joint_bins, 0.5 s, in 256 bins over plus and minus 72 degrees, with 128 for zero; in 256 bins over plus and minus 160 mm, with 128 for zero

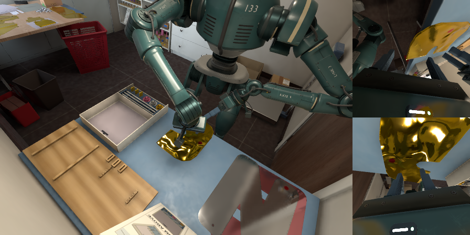R joints 90 1 -119 70 -56 76 43, 396 18 837, -43 -2 -90, 24 -97 -9, 45. L joints 44 56 -99 142 9 -50 -6, 256 63 822, 34 -56 -75, 85 -15 50, 85. Torso joints 393. Base. Camera 820 120 1371, -63 -25 -74, -45 89 8

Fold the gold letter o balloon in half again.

122 122 130 108 143 135 154 105 128 128 128 128 128 128 128 198 128 128 128 128
